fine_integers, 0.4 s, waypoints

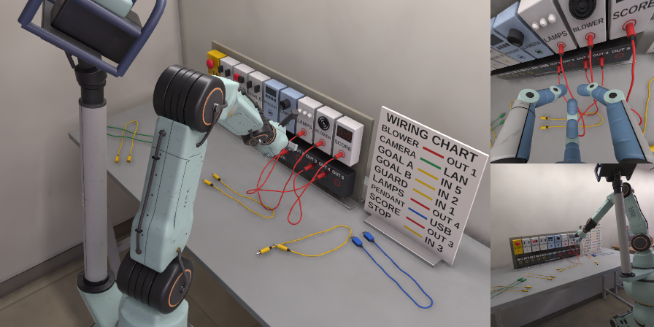R 489 267 225, 65 36 -67, -28 -71 -65, 19, tips 0 -18 146, 15 9 145, -15 9 145. Base. Camera -272 -687 1044, 45 67 -59, 83 -56 -1
48901,26666,22505,-23461,6725,-7755,1884,0,-1764,14587,1499,880,14542,-1489,869,14539,0,0,0

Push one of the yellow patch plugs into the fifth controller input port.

45848,21775,19698,-25650,4127,-5796,1806,0,-1952,14677,1628,940,14661,-1618,944,14658,6,0,0
